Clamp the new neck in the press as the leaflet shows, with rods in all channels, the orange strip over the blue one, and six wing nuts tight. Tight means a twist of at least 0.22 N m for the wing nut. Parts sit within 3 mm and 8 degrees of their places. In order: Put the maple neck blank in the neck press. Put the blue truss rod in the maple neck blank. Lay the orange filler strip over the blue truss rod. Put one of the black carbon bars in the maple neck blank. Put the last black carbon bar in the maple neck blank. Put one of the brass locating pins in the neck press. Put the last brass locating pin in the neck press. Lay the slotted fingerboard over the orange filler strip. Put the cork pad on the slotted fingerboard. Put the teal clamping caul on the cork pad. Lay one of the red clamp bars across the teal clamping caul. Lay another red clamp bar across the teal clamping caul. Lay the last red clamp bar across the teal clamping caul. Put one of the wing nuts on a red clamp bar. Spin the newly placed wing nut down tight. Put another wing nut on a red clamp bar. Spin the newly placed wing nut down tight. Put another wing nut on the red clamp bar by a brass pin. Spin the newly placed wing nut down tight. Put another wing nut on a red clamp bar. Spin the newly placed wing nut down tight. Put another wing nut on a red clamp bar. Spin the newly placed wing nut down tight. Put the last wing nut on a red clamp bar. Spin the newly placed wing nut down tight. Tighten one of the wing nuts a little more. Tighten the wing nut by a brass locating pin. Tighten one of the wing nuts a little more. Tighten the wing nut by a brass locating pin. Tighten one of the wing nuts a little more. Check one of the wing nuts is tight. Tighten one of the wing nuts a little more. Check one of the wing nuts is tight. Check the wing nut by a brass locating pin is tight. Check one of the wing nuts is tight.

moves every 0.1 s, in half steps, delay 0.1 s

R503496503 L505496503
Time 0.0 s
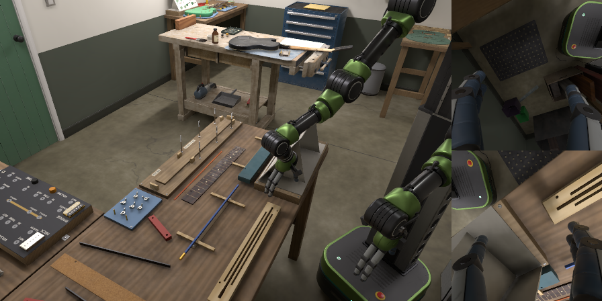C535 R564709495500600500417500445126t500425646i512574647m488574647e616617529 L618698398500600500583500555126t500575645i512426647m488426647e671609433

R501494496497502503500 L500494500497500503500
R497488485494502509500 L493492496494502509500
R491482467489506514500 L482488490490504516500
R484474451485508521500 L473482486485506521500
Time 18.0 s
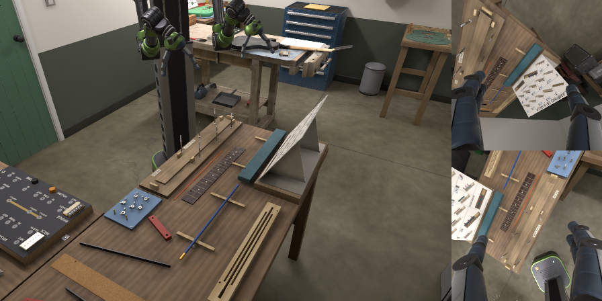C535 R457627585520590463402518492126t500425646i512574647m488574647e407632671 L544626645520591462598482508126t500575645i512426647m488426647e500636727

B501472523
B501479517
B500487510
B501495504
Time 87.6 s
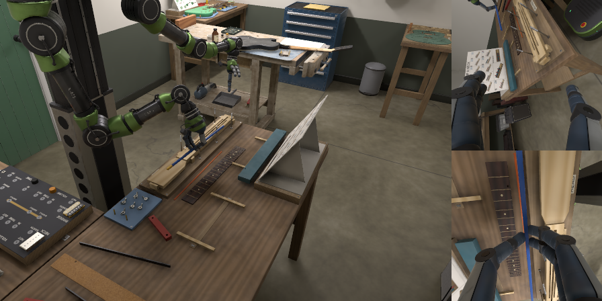C535 R475689533493600504412492548001t500491645i512509646m488508646e385659511 L517683687507552415473583549126t500575645i512426647m488426647e465625659

R500496617
R502494617
R506494618
R508496617
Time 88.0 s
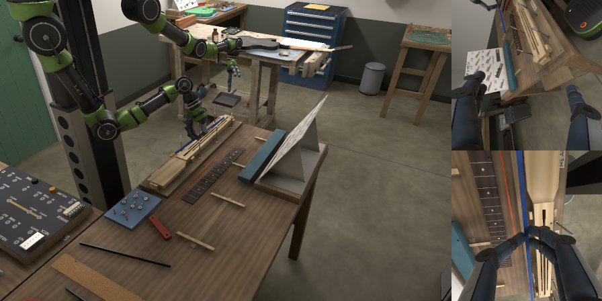C535 R475689552493600504412492548001t500491645i512509646m488508646e391657518 L517683687507552415473583549126t500575645i512426647m488426647e465625659

R511500615
R513506616
R515512614
R516522610
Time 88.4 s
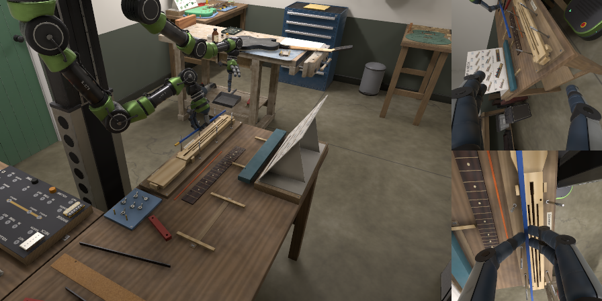C535 R477689572493600504412492548001t500491645i512508646m488508646e398652528 L517683687507552415473583549126t500575645i512426647m488426647e465625659

R519532605
R518548584
R513568552
R506576526
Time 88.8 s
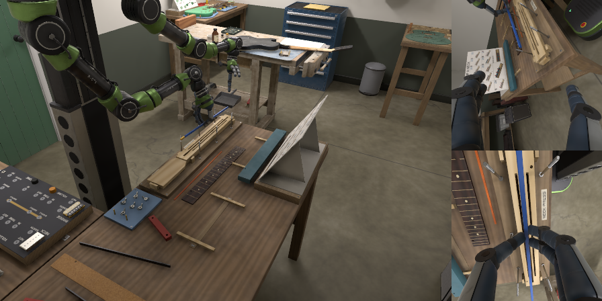C535 R481694590493600504412492548001t500491645i512508646m488508646e405646538 L517683687507552415473583549126t500575645i512426647m488426647e465625659

R500570508
R498550502
hold
hold
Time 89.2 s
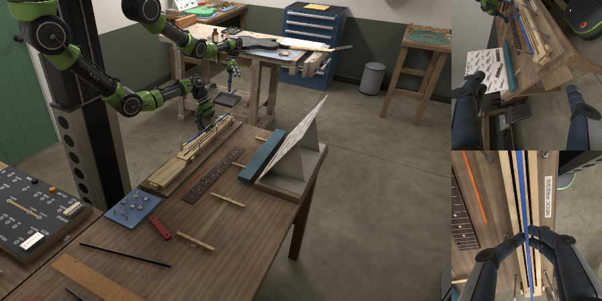C535 R482706593493600504412492548001t500491645i512508646m488508646e406644541 L517683687507552415473583549126t500575645i512426647m488426647e465625659

hold
hold
hold
hold
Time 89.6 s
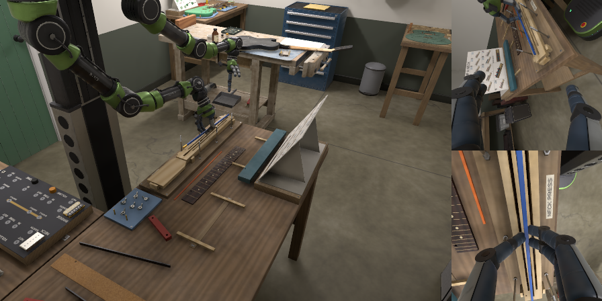C535 R482708594493600504412492548001t500491645i512508646m488508646e406644541 L517683687507552415473583549126t500575645i512426647m488426647e465625659

hold
R498498498
hold
R498498498
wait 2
R494500499
R494502499
R494504499
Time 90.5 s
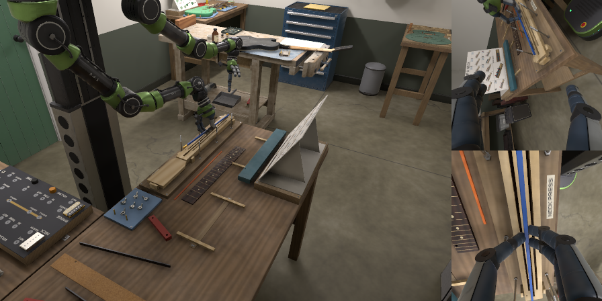C535 R482708593493600504412492548001t500491645i512508646m488508646e406644540 L517683687507552415473583549126t500575645i512426647m488426647e465625659

R494506499500498498500
R494506501
R494506501
hold
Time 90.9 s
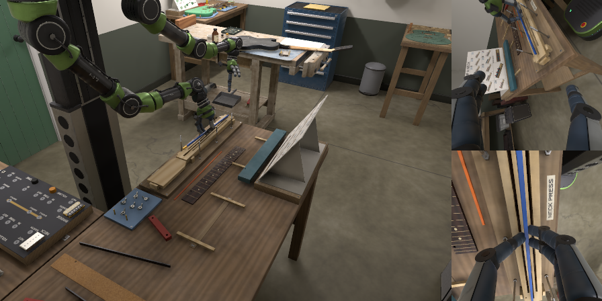C535 R481709593493600504412492547001t500491645i512508646m488508646e406644540 L517683687507552415473583549126t500575645i512426647m488426647e465625659

hold
hold
R498502500
R498504500500498500500
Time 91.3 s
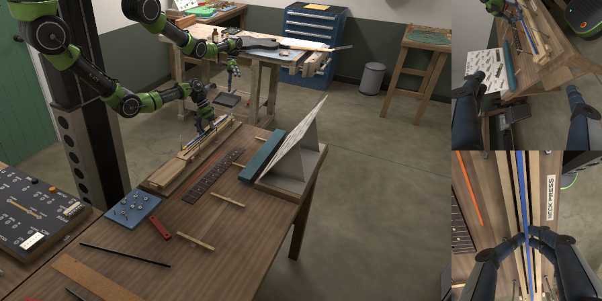C535 R481710593494600504412492547001t500491645i512508646m488508646e405644540 L517683687507552415473583549126t500575645i512426647m488426647e465625659

R496504499
R496504499
hold
Rt500511496i500488495m500488494
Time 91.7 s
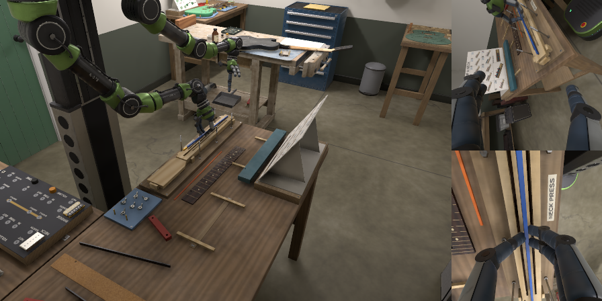C535 R481711593493600504412492546001t500491645i512508646m488508646e405644540 L517683687507552415473583549126t500575645i512426647m488426647e465625659

hold
hold
hold
hold
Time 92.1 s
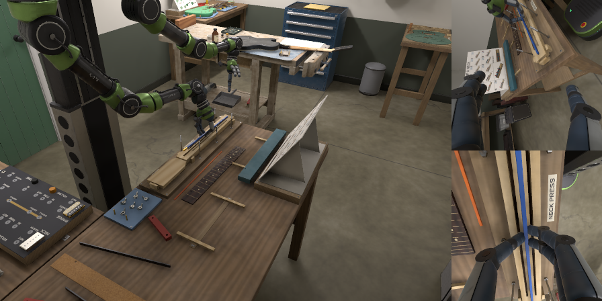C535 R481711593493600504412492546001t500490645i512508646m488508646e405644540 L517683687507552415473583549126t500575645i512426647m488426647e465625659

R497500497
hold
R497502497
hold
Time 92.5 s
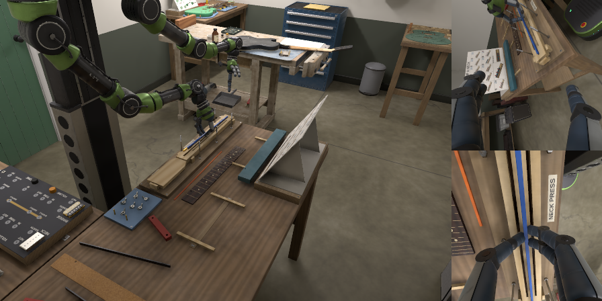C535 R481711593493600504412492546001t500490645i512508646m488508646e405644540 L517683687507552415473583549126t500575645i512426647m488426647e465625659

hold
R498500500t500513494i500490495
hold
R496500499
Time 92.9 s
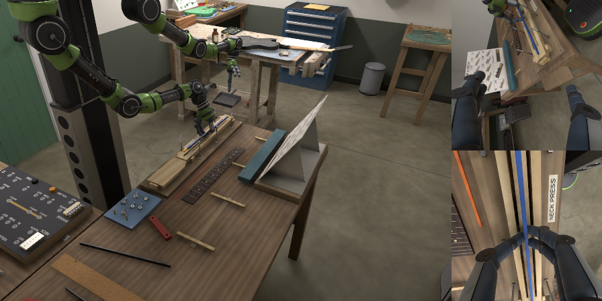C535 R481712593493600504412492546001t500490645i512508646m488508646e405644540 L517683687507552415473583549126t500575645i512426647m488426647e465625659

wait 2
R498498500
hold
R498500500
R498500500
R498502500
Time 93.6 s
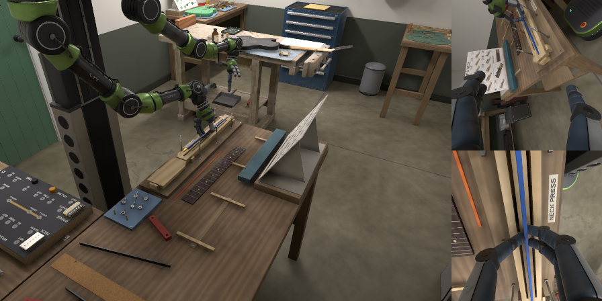C535 R481712593493600504412492546001t500490645i512508646m488508646e406644540 L517683687507552415473583549126t500575645i512426647m488426647e465625659

R498502500502500498500
R498502500
R498502500
R498502500
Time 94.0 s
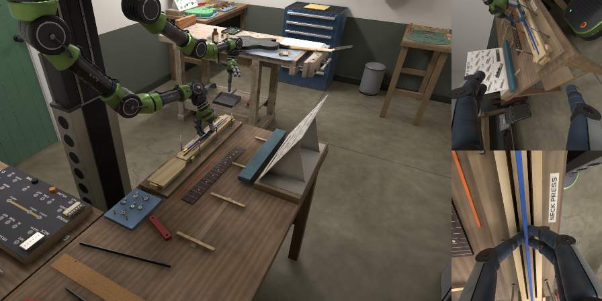C535 R481713593494600505412492546001t500490645i512508646m488508646e405644540 L517683687507552415473583549126t500575645i512426647m488426647e465625659

hold
R498498500
hold
hold
hold
